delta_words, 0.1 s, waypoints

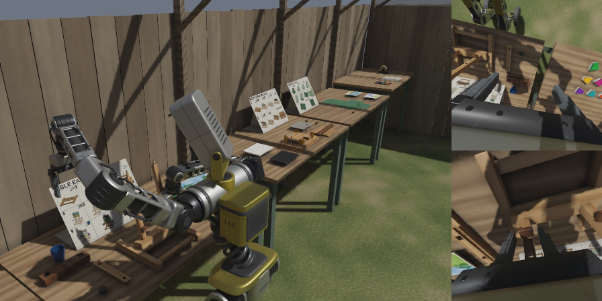R -267 903 1479, -21 97 15, -60 0 -80, 45. L -489 559 1067, 0 100 0, -61 0 -79, 110. Base. Camera 1036, 0 38 93, 100 0 0

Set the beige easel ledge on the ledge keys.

R up 3 ccw 1 L away 1 B500500500
